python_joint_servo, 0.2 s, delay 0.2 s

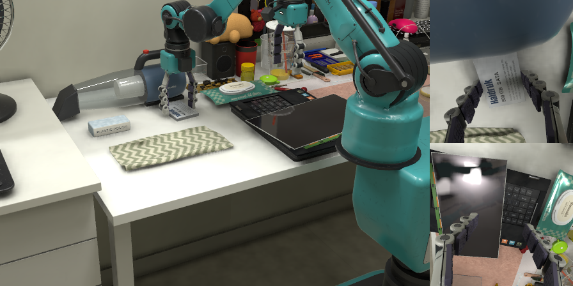R joints -39 23 125 0 90 -51, 430 140 161, 0 0 -100, 100 -1 0, 80. L joints 19 49 136 0 90 -14, 594 372 19, 0 0 -100, 9 -100 0, 69. Torso joints 82. Camera -734 977 672, 78 -42 -47, -47 -88 2
right.servo_j([-0.676, 0.406, 2.175, -0.003, 1.571, -0.886])
right.gripper.move(0.080)
left.servo_j([0.333, 0.850, 2.373, 0.004, 1.565, -0.243])
left.gripper.move(0.069)
torso.move(0.082)

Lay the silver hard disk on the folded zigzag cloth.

right.servo_j([-0.676, 0.405, 2.175, -0.003, 1.571, -0.886])
left.servo_j([0.350, 0.790, 2.343, 0.005, 1.566, -0.261])
left.gripper.move(0.059)
